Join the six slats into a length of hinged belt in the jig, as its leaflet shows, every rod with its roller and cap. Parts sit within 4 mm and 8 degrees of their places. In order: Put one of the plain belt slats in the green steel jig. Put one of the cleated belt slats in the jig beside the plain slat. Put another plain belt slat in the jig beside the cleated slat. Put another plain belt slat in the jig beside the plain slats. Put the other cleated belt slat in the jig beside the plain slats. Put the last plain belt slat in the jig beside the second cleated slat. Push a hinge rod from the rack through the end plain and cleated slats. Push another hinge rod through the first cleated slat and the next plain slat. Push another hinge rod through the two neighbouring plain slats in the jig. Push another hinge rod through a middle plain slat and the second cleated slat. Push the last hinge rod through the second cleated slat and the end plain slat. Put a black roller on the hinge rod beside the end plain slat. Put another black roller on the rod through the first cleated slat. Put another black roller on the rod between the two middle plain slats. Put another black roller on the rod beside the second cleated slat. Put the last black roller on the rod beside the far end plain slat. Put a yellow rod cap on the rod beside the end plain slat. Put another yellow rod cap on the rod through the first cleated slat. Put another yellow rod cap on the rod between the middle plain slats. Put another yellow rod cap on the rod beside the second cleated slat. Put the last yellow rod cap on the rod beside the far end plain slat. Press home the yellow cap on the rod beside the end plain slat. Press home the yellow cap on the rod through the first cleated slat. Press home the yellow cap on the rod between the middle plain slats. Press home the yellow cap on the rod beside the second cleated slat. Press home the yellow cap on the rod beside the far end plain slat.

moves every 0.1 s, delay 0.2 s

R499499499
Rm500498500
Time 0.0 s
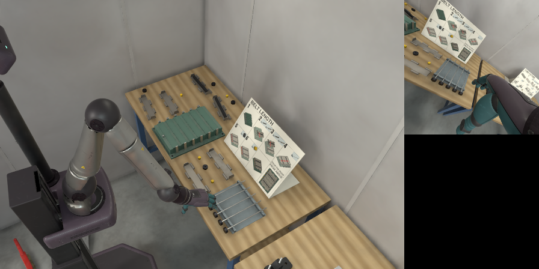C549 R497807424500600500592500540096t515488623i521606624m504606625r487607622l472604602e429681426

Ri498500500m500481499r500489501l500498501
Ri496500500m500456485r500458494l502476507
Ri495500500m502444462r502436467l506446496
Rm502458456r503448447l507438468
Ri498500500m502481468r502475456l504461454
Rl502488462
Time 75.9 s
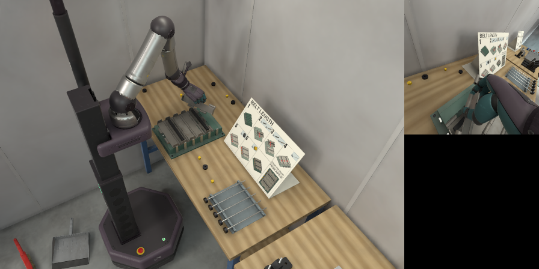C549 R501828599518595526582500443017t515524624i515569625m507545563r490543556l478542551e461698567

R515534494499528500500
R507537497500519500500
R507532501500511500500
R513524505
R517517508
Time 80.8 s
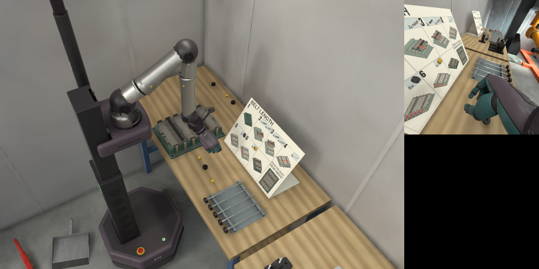C549 R523843525537591521550500413005t515532625i515562625m507544575r490540566l479539560e486711543

R508499421501500497500
R507499421
R507500421501500498500
R507501421501500498500
R507504421501500498500
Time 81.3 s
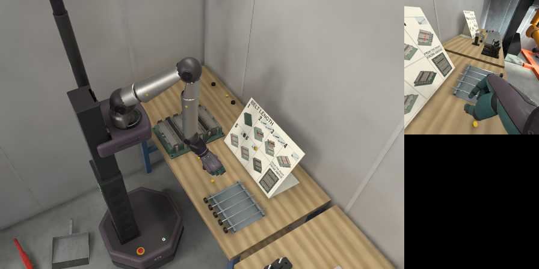C549 R526844492539589522550500413005t515532625i515562625m507544575r490540566l479539560e489712515

R507507422
R507511423501500499500
R506515426
R506517430500500499500
R505518437500500499500
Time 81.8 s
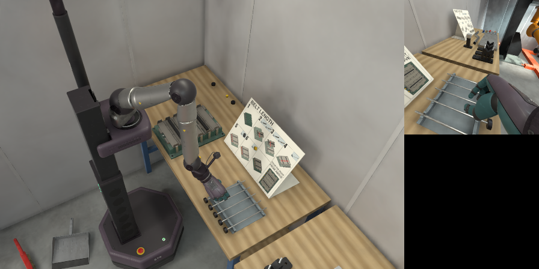C549 R530846460541588524550500413005t515532625i515562625m507544575r490540566l479539560e483717488

R504516446
R503513458
R502509470
R501506481
hold
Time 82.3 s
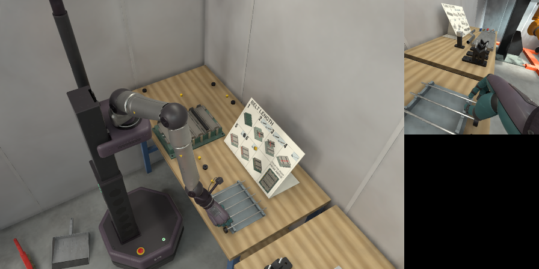C549 R532853434541588525550501414005t515532625i515562625m507544575r490540566l479539560e475728469

R500500497500500499500
hold
R499499500
hold
hold
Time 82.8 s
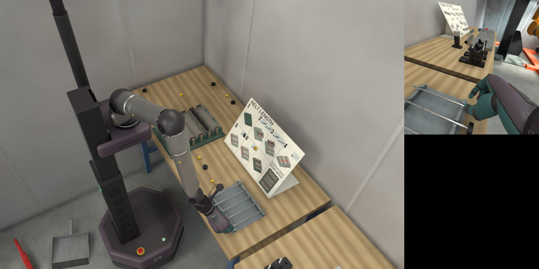C549 R533855429542587525550500413005t515532625i515562625m507544575r490540566l479539560e473730465

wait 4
R499499501
R499499502
R499499503
hold
hold
hold
R499503501
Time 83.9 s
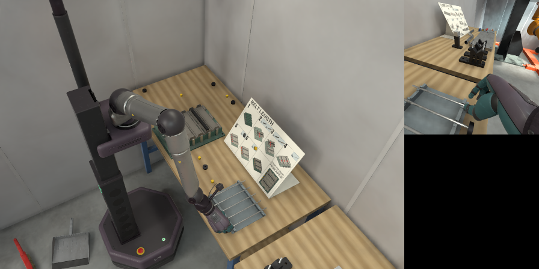C549 R533855430542587525550500413005t515532625i515562625m507544575r490540566l479539560e473730466

R499507501
R499514501
R499519501
R499522501500501500500
R499522501t500507500i501495500
R499518501
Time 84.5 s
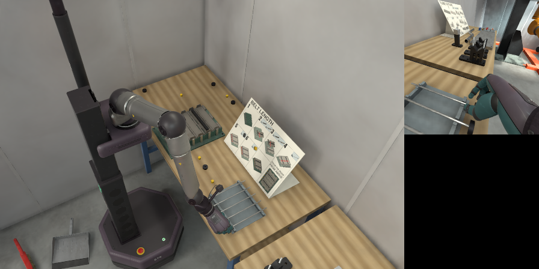C549 R532859430542587525550500413005t515532625i515562625m507544575r490540566l479539560e474734465

R500512501t500507500i501495500
R499506501t499506499i500495500
Rt500503499i500498499
Rt500505498i500495498m500500498r500500499l500500499
Rm500500497r500500497l500500497
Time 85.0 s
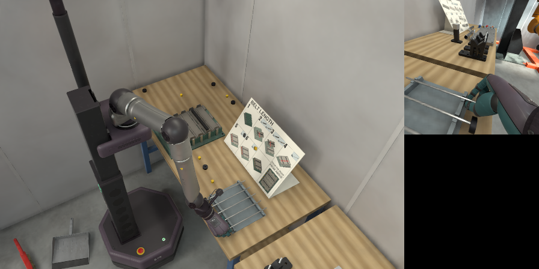C549 R533866430542587524549500413000t515539625i516557626m507544575r490540566l479539560e476740465

Rt501505498i501495498m500500497l501500497
Rm500500497r500500497
R499499500500500498500i501496499m500500497r500500497l501501498
R499498500502500496500t500503499m500500497r500501498
R498497500504500492500r500501498
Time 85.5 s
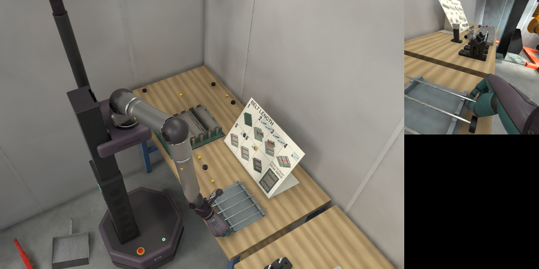C549 R532866430542587524549500413000t515540624i516556625m507544571r490540563l479539557e477740465

R498496499507500488500l500500499
R497492499508500486500
R497487499508500486500
R497480500506499489500
R496475503504497494500
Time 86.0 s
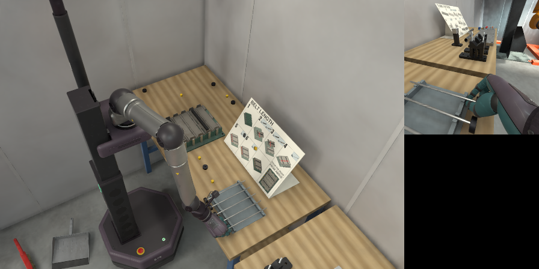C549 R533865430552580529549500413000t515540624i516556625m507544568r490541561l479540555e471743459

R495474510502493497500
R491479520501485499500t501505499i501495498
R485488531500477499500i501494498m500500499r500501499
R481495540500470500500l500501499
R478500546500466500500
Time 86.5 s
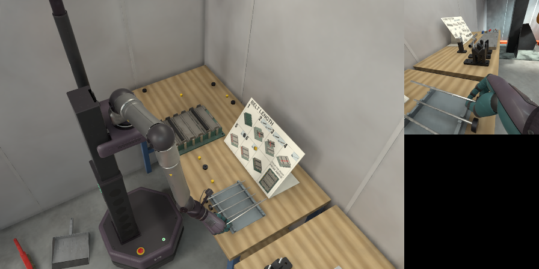C549 R531856432557573537555500417000t515540624i517556625m507544568r490541561l479540555e464738455

R478501548500464500500t501506498m500500499r500500499
R478502550500463500500
R478502551500463500500
R477503551500463500500
R478503551500463500500
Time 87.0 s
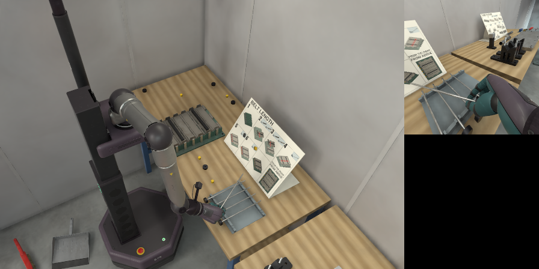C549 R523855451534574558587499450000t515540624i517555625m507544566r490542559l478541554e463737455

R478503551500463500500
R479503552500463500500
R479502551500464500500
R480502549500465500500
R482502544500469500500e522504521
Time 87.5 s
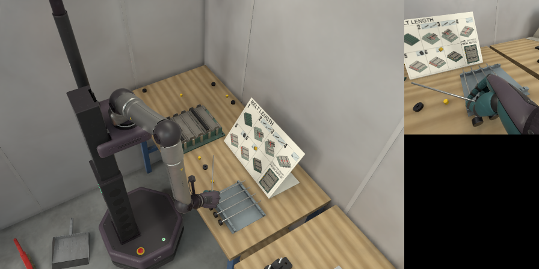C549 R512857473500574567600499500000t515540624i517555625m507544566r490541559l478541554e471738460

R484502538500473500500e518502519
R487501530500479500500e514502515
R490500522500485500500e511500513
R494500514500490500500e508500509
R496500508e504500505
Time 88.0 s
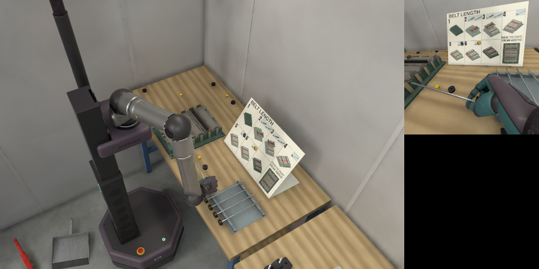C549 R504858490472574561591499542000t515540624i517555625m507544566r490541559l478541554e479739468

Re502500502
hold
hold
hold
hold
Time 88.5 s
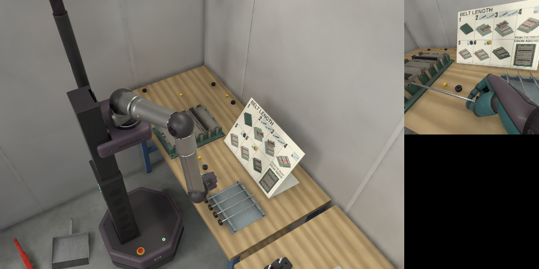C549 R503858493467574558587499550000t515540624i517555625m507544566r490541559l478541554e481739470

R498498501499500500500
R497497502497500499500
R496496503495499497500
R496495504494499496500
R495497505t502505499
R496497504497500498500
